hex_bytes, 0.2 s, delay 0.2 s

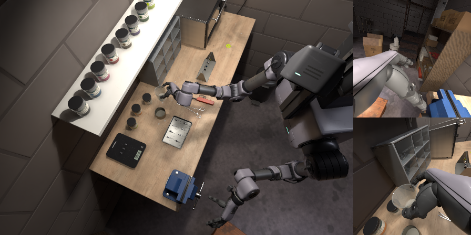R -156 1108 656, -76 65 9, 19 8 98, 42, tips 14 8 124, 24 84 126, 5 45 63, -12 42 56, -28 39 51. L 91 1102 -18, -76 65 6, 11 3 99, 96, tips 15 12 123, 26 -105 124, 5 -106 125, -16 -106 122, -40 -102 103. Base. Camera 2167, -6 92 40, 100 6 0

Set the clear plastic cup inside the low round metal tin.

80A7B580E8097927D6BA6800800800800800800800800800800800800800800800800800800800800800000800800800800800800800800800800800800800800800800800800
